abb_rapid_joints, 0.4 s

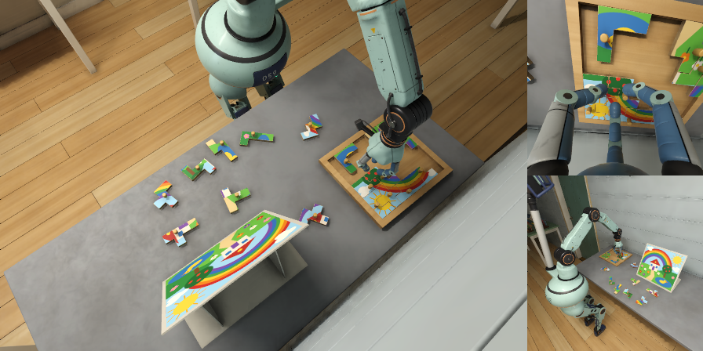R joints 2 39 89 0 42 -68, 534 -19 78, 0 0 -100, 41 91 0, 26, tips 0 -21 146, 18 11 147, -18 11 147. Torso joints 255. Base. Camera 679 -517 932, -34 25 -91, 63 78 -2
MoveAbsJ [1.9,39.4,89.4,0.2,42.4,-67.5], vmax, fine, tool0;
g_MoveTo 26.2;
Set_thumb [0.0,-20.9,146.4];
Set_index [18.3,10.9,146.9];
Set_middle [-18.3,10.5,146.5];
Set_torso [255.0];
Set_base [0.0,0.0,0.0];

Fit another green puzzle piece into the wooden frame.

MoveAbsJ [8.7,32.0,105.3,2.1,33.9,-75.3], vmax, fine, tool0;
Set_thumb [0.0,-21.2,146.4];
Set_index [18.1,10.9,147.0];
Set_middle [-18.5,10.7,146.5];
Set_base [0.0,-0.2,0.0];
